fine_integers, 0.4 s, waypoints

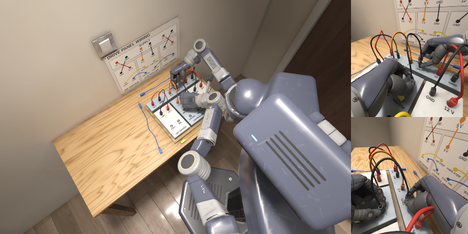R 358 -480 60, -4 53 -85, 98 17 7, 0, tips 16 40 122, 16 60 126, 7 45 63, -10 43 56, -22 42 51. L 295 -427 60, 15 -53 -83, -98 -17 -7, 0, tips 20 -43 122, 16 -62 125, 7 -45 63, -11 -43 56, -22 -42 51. Base. Camera 209 147 957, 12 -44 -89, -98 -20 -3
35828,-47988,6040,-17169,-20853,-5667,0,1649,4020,12168,1609,5974,12580,670,4535,6266,-1006,4278,5630,-2179,4150,5113,29512,-42656,6027,20736,-17815,6933,0,2004,-4281,12170,1611,-6223,12542,667,-4477,6253,-1051,-4315,5579,-2163,-4209,5096,0,0,0

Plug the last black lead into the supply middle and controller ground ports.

35870,-48017,6259,-17119,-20757,-5533,35,2000,6925,10640,2392,2145,10375,669,4537,6363,-1011,4234,5724,-2131,4097,5190,29585,-42714,6276,20876,-17777,6667,0,1997,-7159,10630,2279,-2411,10510,655,-4433,6288,-1010,-4280,5574,-2156,-4170,5103,-65,-40,-6
